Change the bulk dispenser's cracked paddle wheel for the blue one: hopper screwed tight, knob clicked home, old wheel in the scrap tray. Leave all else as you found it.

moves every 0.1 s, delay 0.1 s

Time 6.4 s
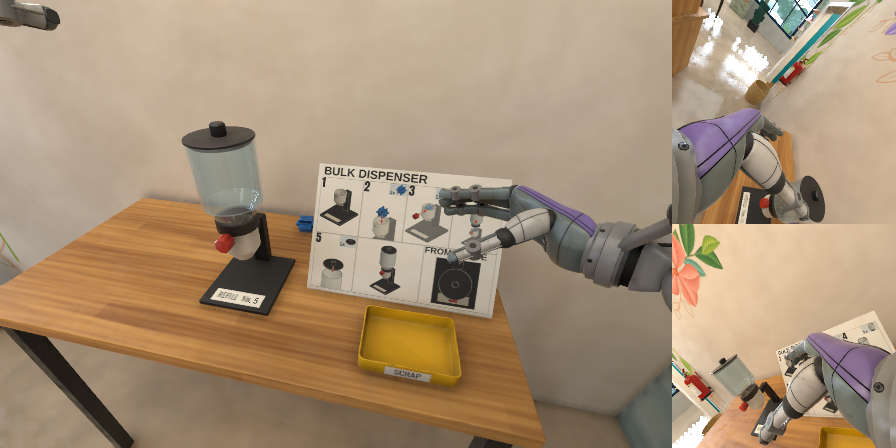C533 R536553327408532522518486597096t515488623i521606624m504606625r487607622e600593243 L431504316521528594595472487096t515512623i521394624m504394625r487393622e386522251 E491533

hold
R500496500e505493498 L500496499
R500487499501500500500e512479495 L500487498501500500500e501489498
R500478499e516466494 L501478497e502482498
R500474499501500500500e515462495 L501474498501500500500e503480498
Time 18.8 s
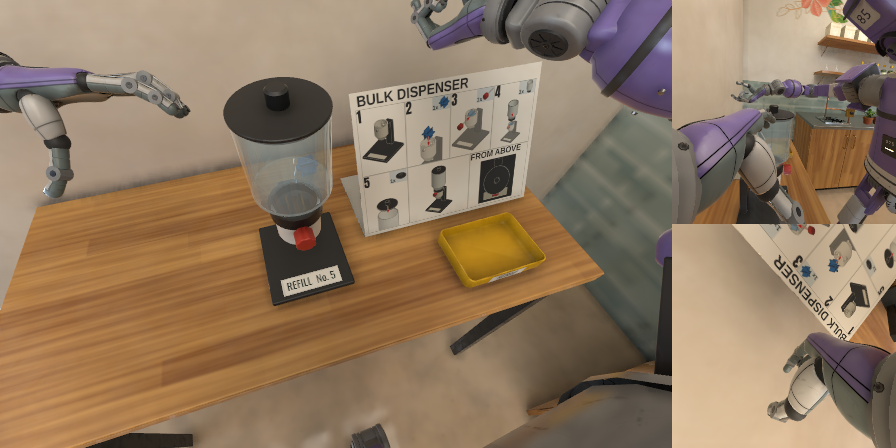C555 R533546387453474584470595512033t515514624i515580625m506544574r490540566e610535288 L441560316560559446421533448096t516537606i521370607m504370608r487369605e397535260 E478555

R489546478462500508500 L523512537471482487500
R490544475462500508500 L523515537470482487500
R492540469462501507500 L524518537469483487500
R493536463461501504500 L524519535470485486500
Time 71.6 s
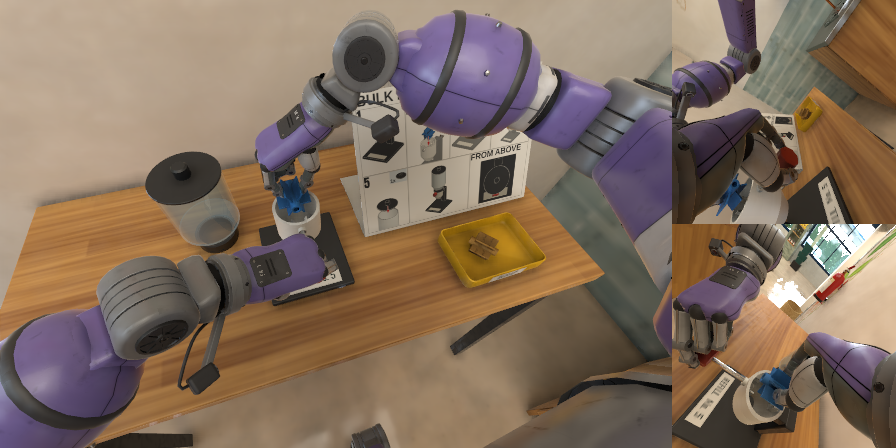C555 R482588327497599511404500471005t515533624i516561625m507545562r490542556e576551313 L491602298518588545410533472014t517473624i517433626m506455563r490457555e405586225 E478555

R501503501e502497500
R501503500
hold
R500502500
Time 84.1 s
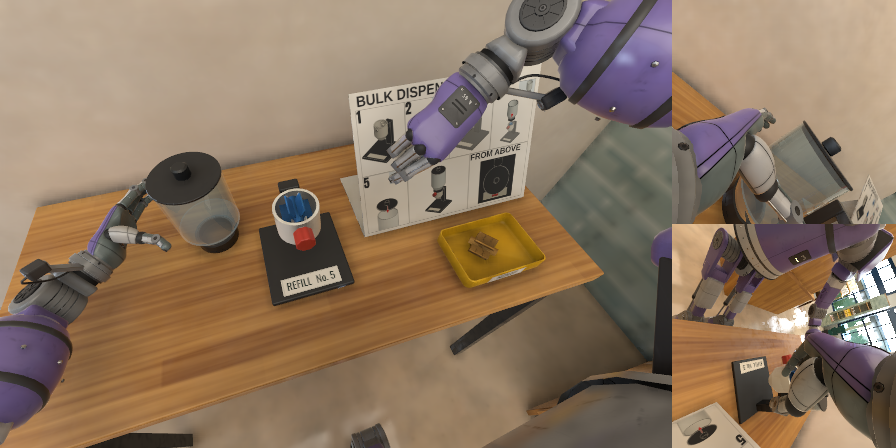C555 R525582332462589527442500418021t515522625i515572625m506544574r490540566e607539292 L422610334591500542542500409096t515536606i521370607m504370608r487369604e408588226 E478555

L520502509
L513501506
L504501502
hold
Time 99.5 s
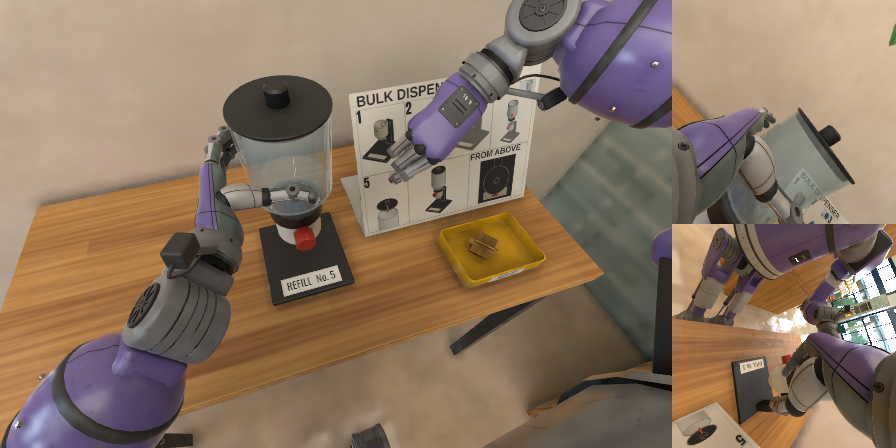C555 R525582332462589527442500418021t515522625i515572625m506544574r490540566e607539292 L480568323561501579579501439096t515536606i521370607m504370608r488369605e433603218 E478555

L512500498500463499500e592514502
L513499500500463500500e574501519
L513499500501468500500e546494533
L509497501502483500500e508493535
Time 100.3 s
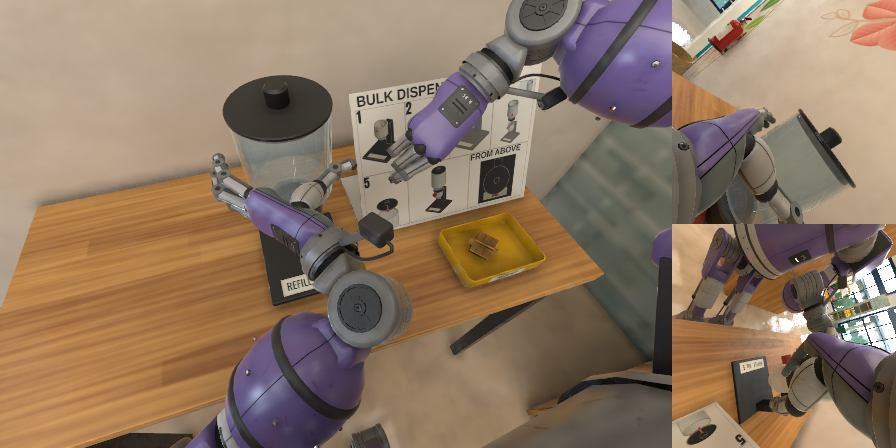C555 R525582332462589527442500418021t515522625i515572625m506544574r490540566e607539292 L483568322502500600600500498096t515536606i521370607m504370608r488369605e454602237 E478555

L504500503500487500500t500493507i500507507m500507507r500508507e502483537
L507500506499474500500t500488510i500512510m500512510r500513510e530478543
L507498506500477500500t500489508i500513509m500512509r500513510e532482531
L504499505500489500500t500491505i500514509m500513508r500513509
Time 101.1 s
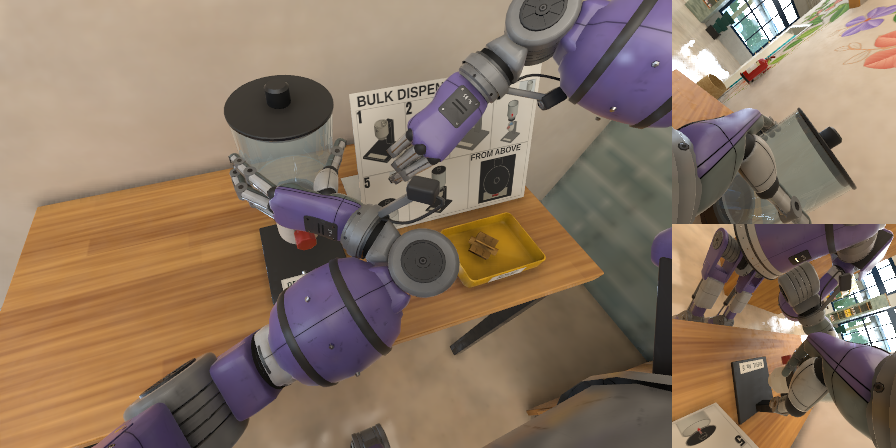C555 R525582332462589527442500418021t515522625i515572625m506544574r490540566e607539292 L483567324472500596596500528096t515523618i521385620m504386621r488387619e462593253 E478555

L502500501500502500500t502476507i500518504m500509501r500506502
L499500500500512500500t501479506r500508502
L496500500500526500500t501473505i499523507m500514504r500507502
L494500500500534500500t501471505i499524508m500515505e447513471
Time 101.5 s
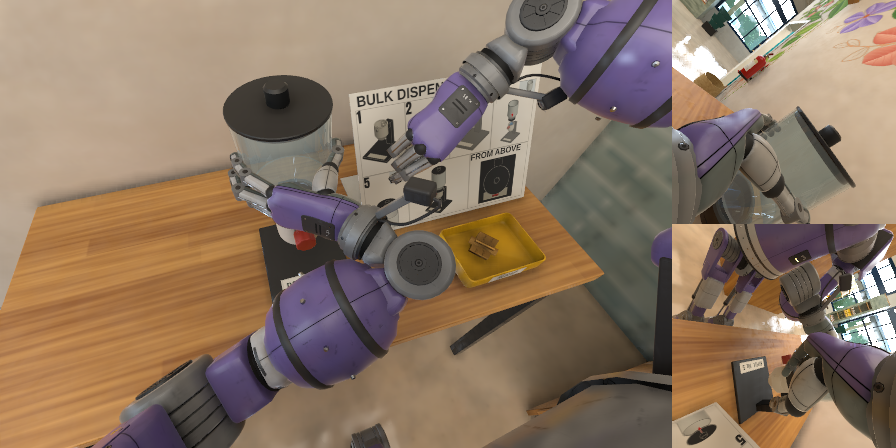C555 R525582332462589527442500418021t515522625i515572625m506544574r490540566e607539292 L483568324478500598598500522096t515517620i521387619m504386619r488386618e458594251 E478555

L494500501500535500500r500505502e441506471
L495500501500535500500m500513504e433495477
L495500502500535500500t501469506e433486478
L496500503500535499500e441485470
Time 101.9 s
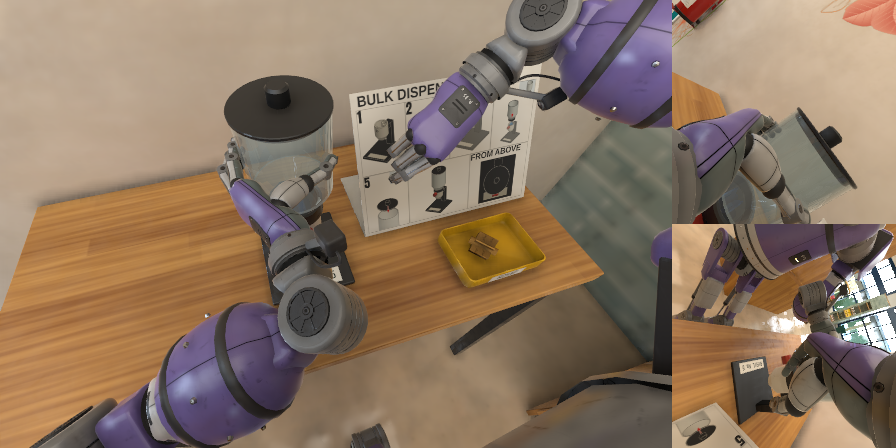C555 R525582332462589527442500418021t515522625i515572625m506544574r490540566e607539292 L481568324533501594594501467096t516518620i521388621m504388622r488388619e425595238 E478555

L497500503500535499500e450483468
L498501504500535500500e457480473
L499501504500535500500e461476481
L500501504500535500500e466471494
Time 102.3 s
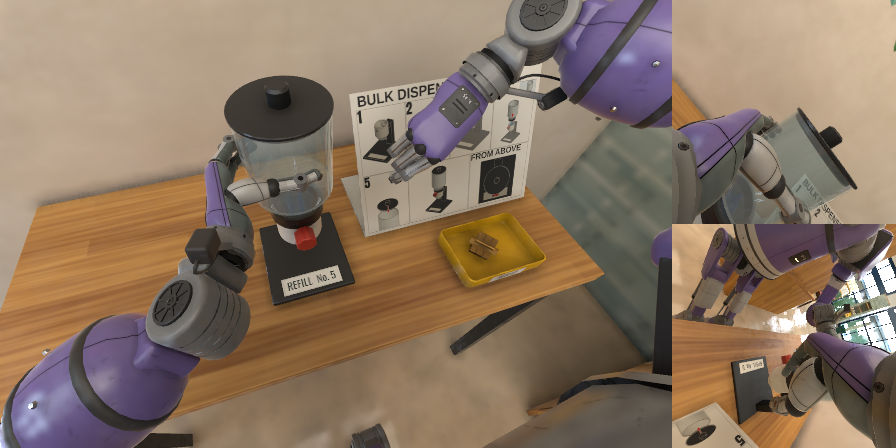C555 R525582332462589527442500418021t515522625i515572625m506544574r490540566e608539292 L480568325571501570570501429096t516518620i521388621m504388622r488388619e409588228 E478555

L500500504500536499500t499470505i499522506m500511502r500505502e465461508
L501499504500536499500
L502499504499535499500
L502499504499534499500t498472505i499522506r500506502
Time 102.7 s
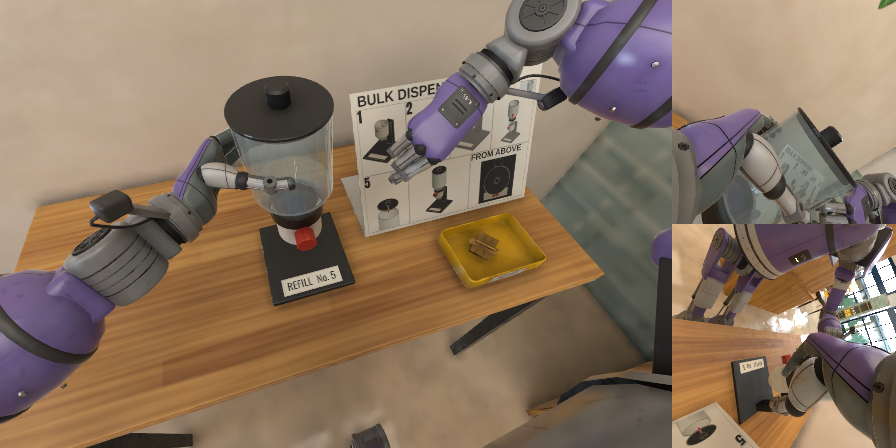C555 R525582332462589527442500418021t515522625i515572625m506544574r490540566e608539291 L479568326598500520520501402096t516517620i521388621m505387622r488388619e392566235 E478555

L502499504500535500500
L503499504500535501500t498474505i499521506m500511502
L504499504500535501500
L504499503500534500500t498475505i500520506
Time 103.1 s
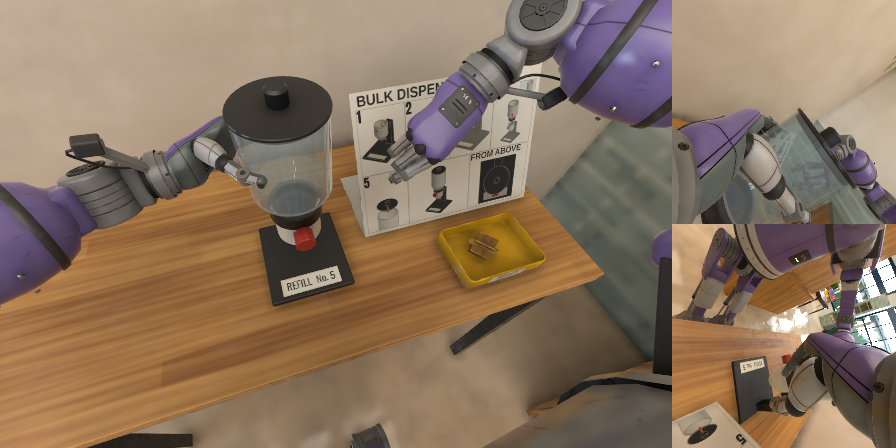C555 R525582332462589527442500418021t515522625i515572625m506544574r490540566e607539291 L478568327596500471471500404096t515517620i521388621m504387622r488388619e398551256 E478555

L504500502500532500500m500510502
L503500500500525501500t500486504i500510504m500505501r500503501
L500499497500513501500t501500500i500501500m500501500r500501500
L498500496t501501499i500499499m500499499r500499499
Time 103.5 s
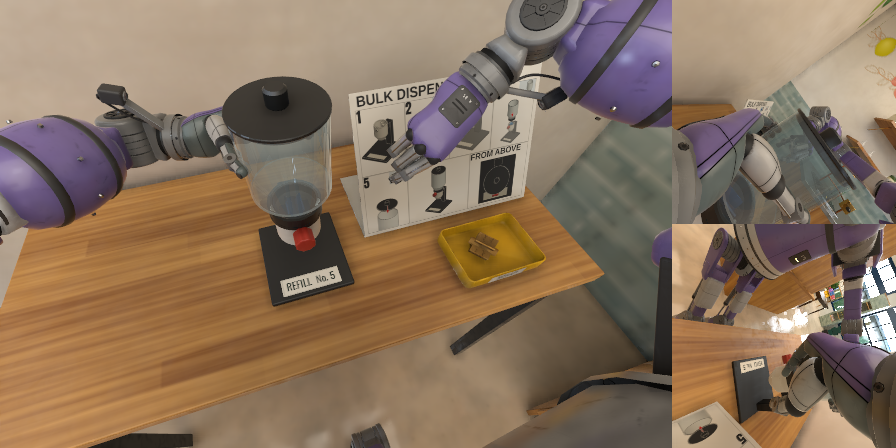C555 R525582332462589527442500418021t515522625i515572625m506544574r490540566e607539291 L479568329579500439439500421096t515517620i521387621m504387622r488388619e411550270 E478555

L496500497t501502499i500499499m500499499r500499499
L496500498500500500500t500503498i500500499m500499499r500499499
L497500498500498500500t500504498i500499499m500499499r500499499
L497501496500491500500t500507496i500494495m500494494r501496496
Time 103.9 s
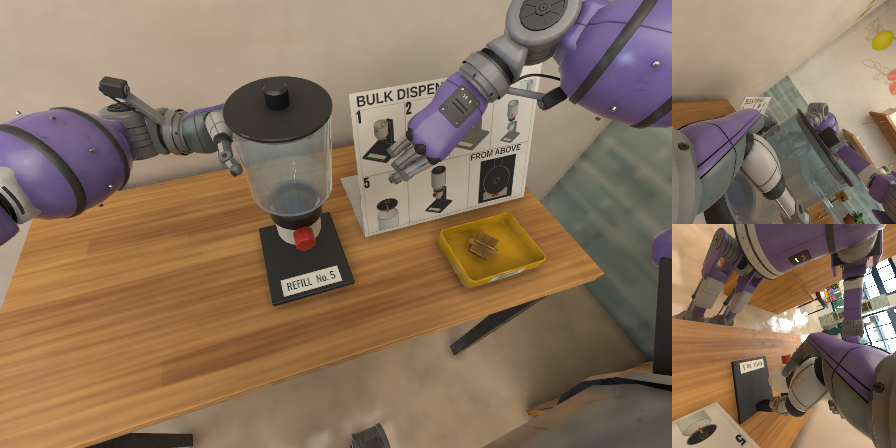C555 R525582332462589527442500418021t515522625i515572625m506544574r490540566e607539291 L478568329577500436436500423096t515519619i520384618m504383620r487384617e413550271 E478555

L497501493501480499500t501512493i501488490m500487489r501490492
L496500491501472499500t500514489i501487489m500489491r500488490
L497500490500467500500t499510492i500492493m500492493r500491493
L499500488500465500500t499504495r500494495
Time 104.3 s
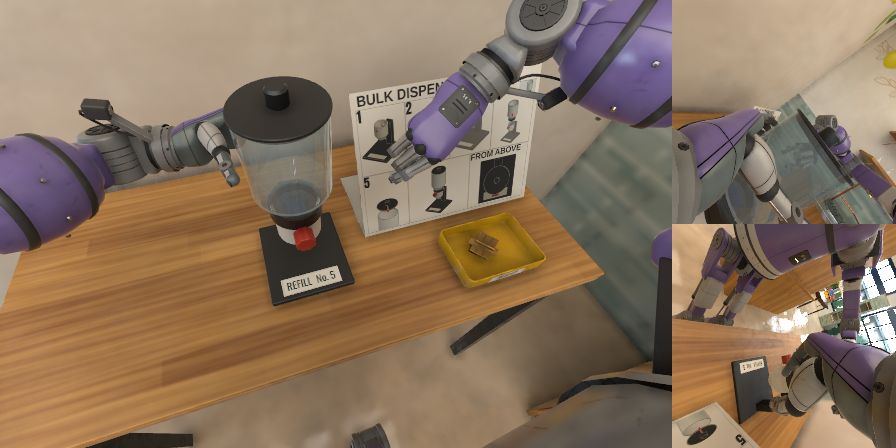C555 R525582332462589527442500418021t515522625i515572625m506544574r490540566e607539291 L477568328593500464464501407096t516533610i521371608m504371610r488374608e395552253 E478555

L501500488500464500500t500502498
L502501488499463500500t500501498
L504501488499465500500
L505501490500467500500e532566459
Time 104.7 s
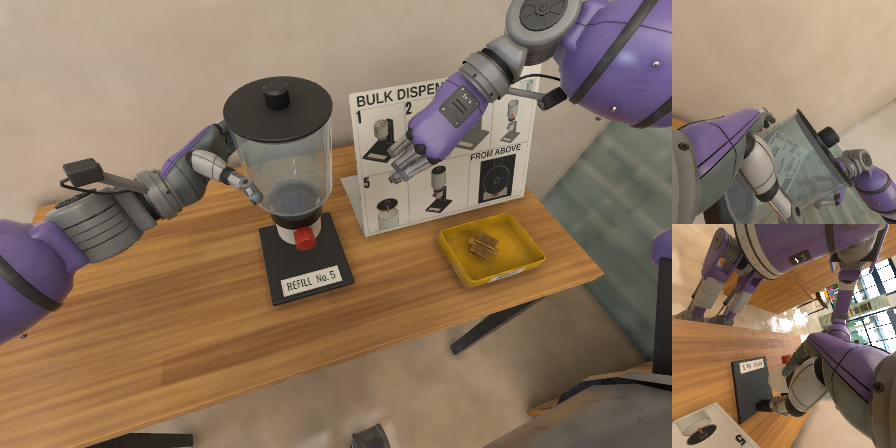C555 R525582332462589527442500418021t515522625i515572625m506544574r490540566e607539292 L478568325598501518518500402096t515536607i521370607m504369608r488369605e393570231 E478555

L505501492501466499500e547566467
L506500493501463499500e564565474
L507500493500463499500e578558481
L509499494501462499500e591549486
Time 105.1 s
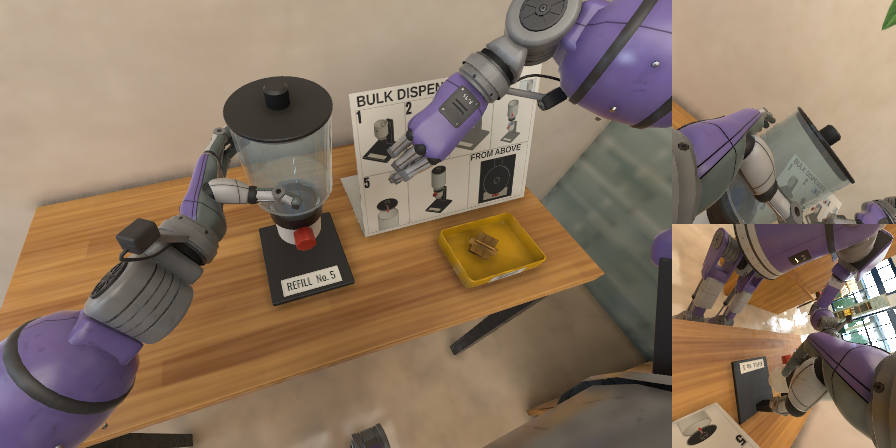C555 R525582332462589527442500418021t515522625i515572625m506544574r490540566e607539291 L479568323577501564564501423096t515536606i521370607m504369608r488369604e418596219 E478555

L510500496501462499500e593535495
L511500497500463499500e589520503
L512500499500463499500e581507513
L513499501500463500500t500498502i500502502m500502502r500501501e564496530
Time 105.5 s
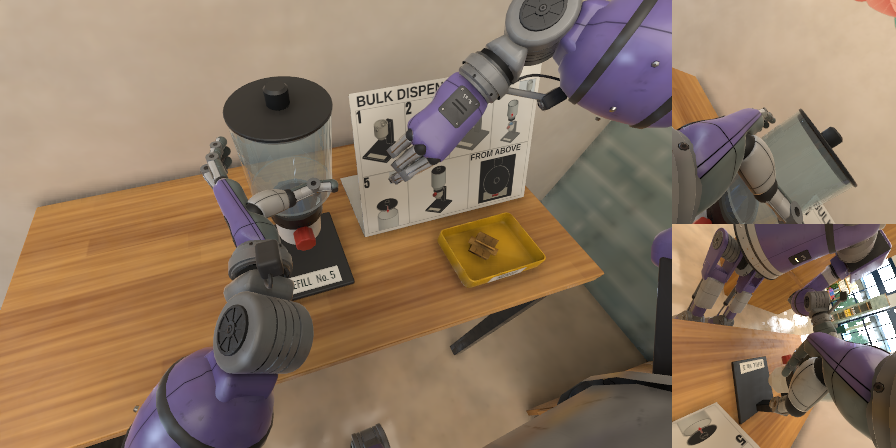C555 R525582332462589527442500418021t515522625i515572625m506544574r490540566e607539292 L481568322530501595595500470096t515536606i521370607m504369608r488369604e454606220 E478555

L513499503501463500500t500493507i500507507m500507507r500507506e548487546
L512498506501464500500t500488510i500512510m500512510r500512510e540480553
L509497506501475500500i500513510m500512510r500512509e526481542
L505497505501489500500t500491506i500515510m500513509r500512509e509488523
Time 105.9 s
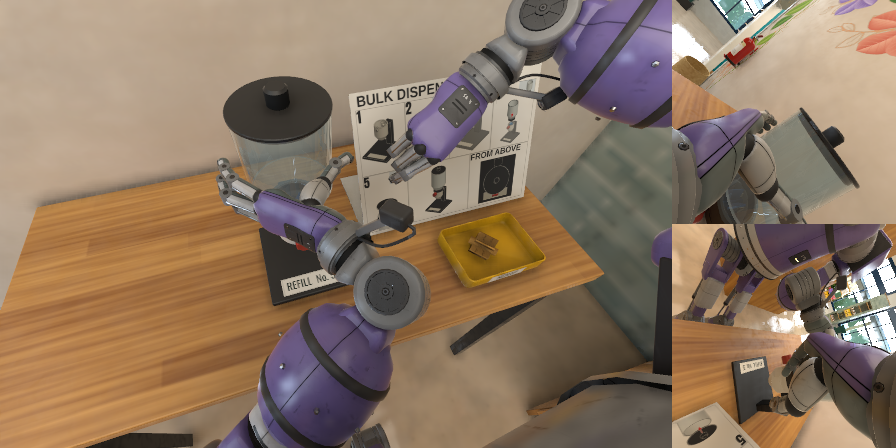C555 R525582332462589527442500418021t515522625i515572625m506544574r490540566e607539291 L483568324478500598598500522096t515528614i521379615m504378616r488378612e471599238 E478555

Lt500498502i500512507m500512507r500512508e501495510
Lt501501498i500503500m500500498r500504503
Lm500497496
L503499503500501501500t501499500i500506502m500502500r500504501
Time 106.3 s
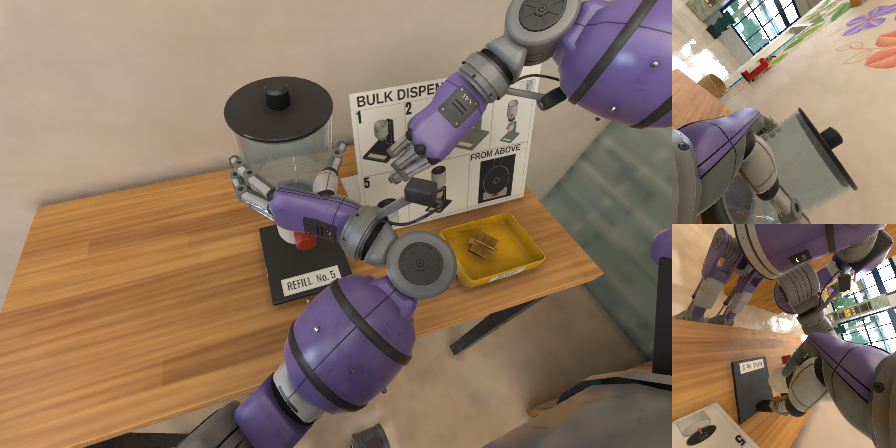C555 R525582332462589527442500418021t515522625i515572625m506544574r490540566e607539292 L483568324472500596596499528096t515526615i521387620m504386621r488387619e471598241 E478555

Lt500493504i500508504m500505503r500503501
Lt500493503
Lt500492503i500509504m500505502r500503501
L503500502500502500500t500492503i500510504m500506502r500503501
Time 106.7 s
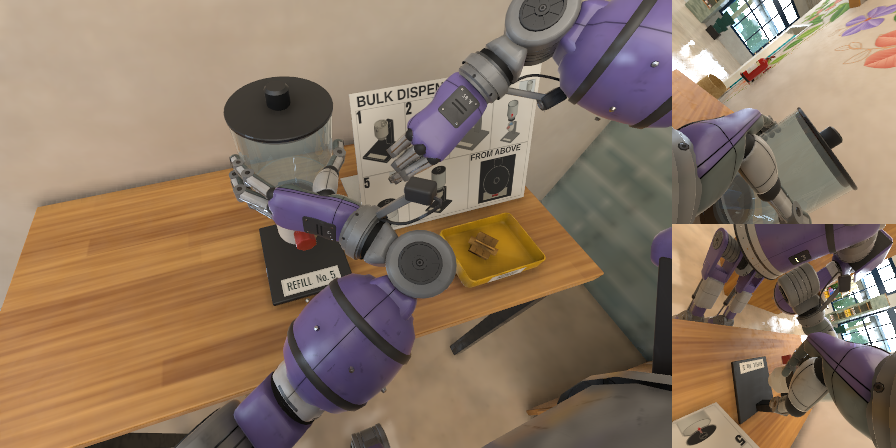C555 R525582332462589527442500418021t515522625i515572625m506544574r490540566e607539292 L483568324472500596596500528096t515520618i520388620m504387622r488388619e471598241 E478555

L500500502500513500500t500492503i500512504e473505500
L497500501500527500500t500491503i500514505m500507502r500504501e441507498
L494500501500536501500i500515505m500508502
L494500502500538501500t499490503e426500483
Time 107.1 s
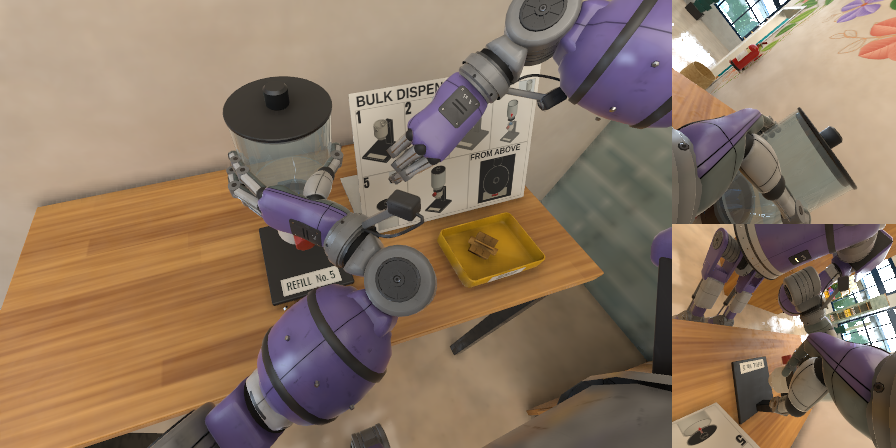C555 R525582332462589527442500418021t515522625i515572625m506544574r490540566e607539292 L482568324490500599599500510096t516518619i521387620m504387622r488387619e459600240 E478555

L495500503500536500500t499489503i500515505m500508502e426491484
L496500503500536500500t498487503i500516505e426482485
L496500504500537500500e432478480
L497500504500538500500t498486504i500517506m501509502e442476476
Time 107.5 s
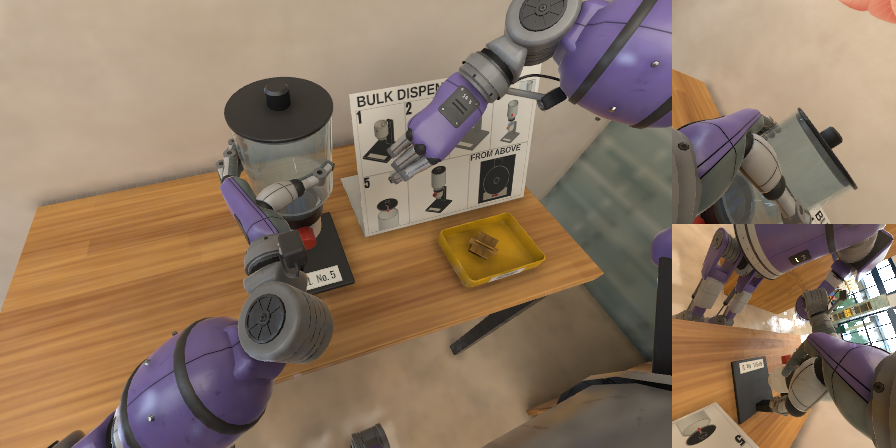C555 R525582332462589527442500418021t515522625i515572625m506544574r490540566e607539292 L481568324549500587587501451096t516518619i521388621m504388622r488388619e419595230 E478555

L498500505500537500500t498485504i500518506m501510502r500504502e453474480
L499500505499537500500e458469491
L500500504500538500500t498482504i499520506m500510502r500505502e459460506
L502500504501537500500t498481504r500507502
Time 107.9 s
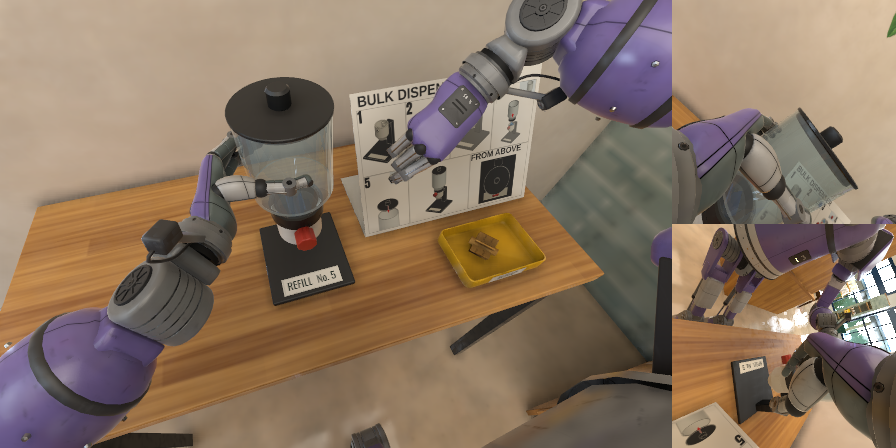C555 R525582332462589527442500418021t515522625i515572625m506544574r490540566e608539292 L480568325587501549549500413096t516518620i521387621m504388622r488388619e400580226 E478555

L502499504500536500500t498481504i499522506m500511502
L502499505500537500500t498480504m500512502
L503499503500531500500t498479504i500523506
L503499501500524501500t498478505i500523506r501507502e505475531
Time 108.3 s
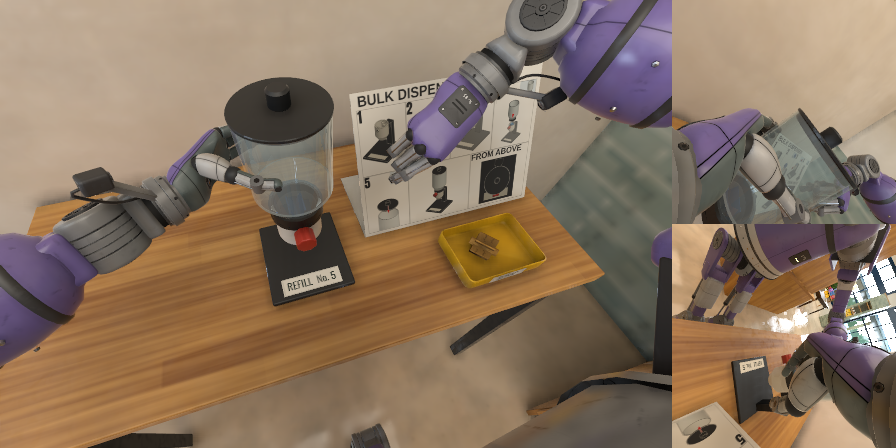C555 R525582332462589527442500418021t515522625i515572625m506544574r490540566e607539291 L478568327600500500500501400096t516517620i520388621m504388622r487388619e392558242 E478555

L503499500500521501500t498477505i500524506m500513502
L504499499500521500500
L504499499500521500500
L506499498500522501500
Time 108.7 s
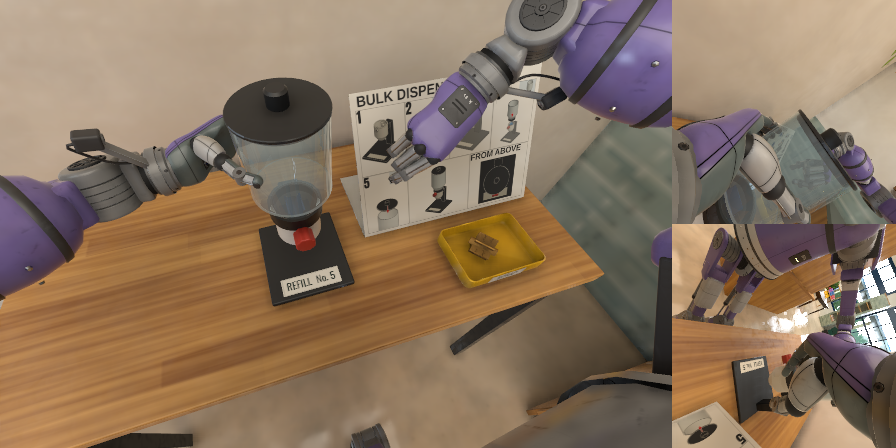C555 R525582332462589527442500418021t515522625i515572625m506544574r490540566e607539291 L478568328596499473473500404096t515516620i520390622m504389622r488389619e396553253 E478555

L508499496500517501500
L511499493500511500500t502476504i500520505m501510502r500503501
Li500519505
Lt502478504i500519505
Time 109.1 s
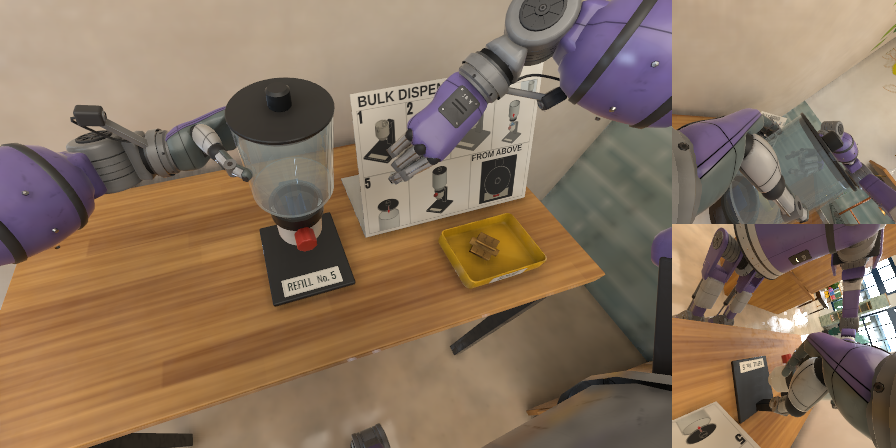C555 R525582332462589527442500418021t515522625i515572625m506544574r490540566e608539291 L476568329592500461461500408096t514513621i520391622m504390622r488390619e400551258 E478555

Lt501480503i500516504m500508502
L512500492500505500500t500493502i500507502m500504501r500501501
L511499492500504500500t500501500i500501500m500501500r500501500
L509499493500504500500t500502499i500499500m500500499r500499499
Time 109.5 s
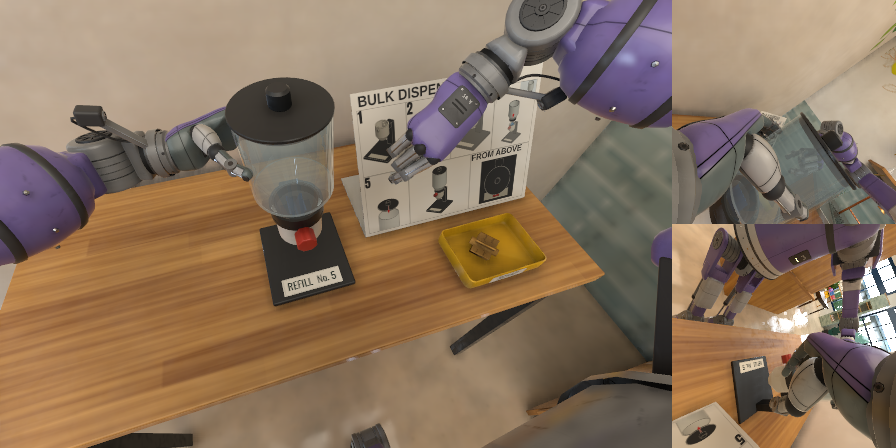C555 R525582332462589527442500418021t515522625i515572625m506544574r490540566e608539291 L476568329592500461461500408096t514513622i520389621m504388622r488389619e400551257 E478555

L508500494500503500500t500502498i500500499m500499499r500499499
L504500495500501500500t500502498i500500499m500500499r500499499
L500501497500500500500t500504498i500498498m500498498r500497498
L492501501500500500500t503512493i501491493m501491493r500493494
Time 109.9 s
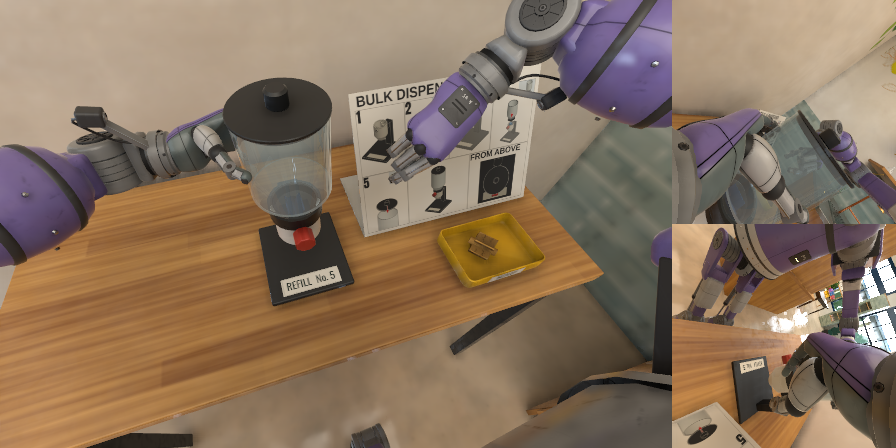C555 R525582332462589527442500418021t515522625i515572625m506544574r490540566e607539291 L477568328592500461461500408096t514516620i520385619m503385620r488386617e399551257 E478555

L482501506t502516491i501488489m501484486r501489491
L476500509500500500500t499516489i501486488m501486489r500486489
L475500510t499511492i500492494m500493495
L476500510
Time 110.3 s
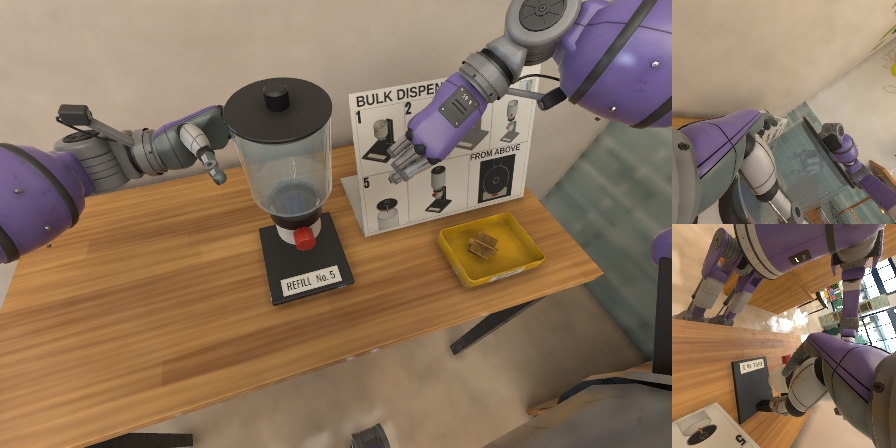C555 R525582332462589527442500418021t515522625i515572625m506544574r490540566e607539292 L469568331592500461461500408096t515533610i521372607m504370607r488373607e399551258 E478555

L476500510500499500500t500502497
L477500510t500501498
L476500510
L484500506
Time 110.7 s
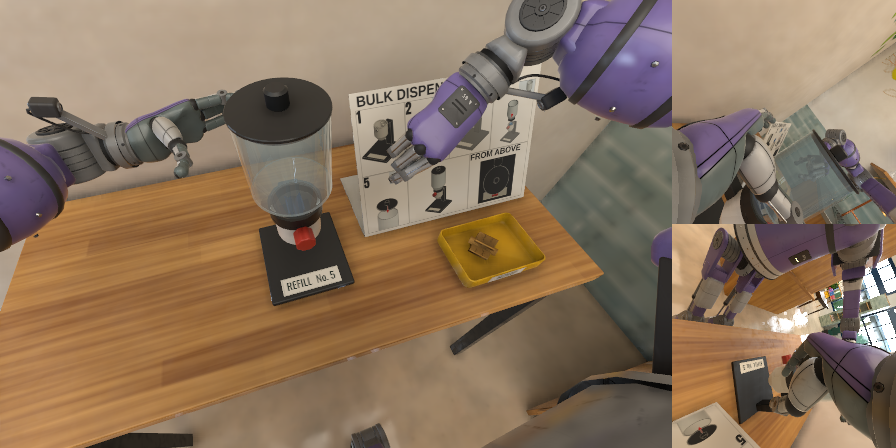C555 R525582332462589527442500418021t515522625i515572625m506544574r490540566e607539292 L459568335592500462462500408096t515536606i521370607m504370608r488370604e401550261 E478555

hold
hold
hold
hold
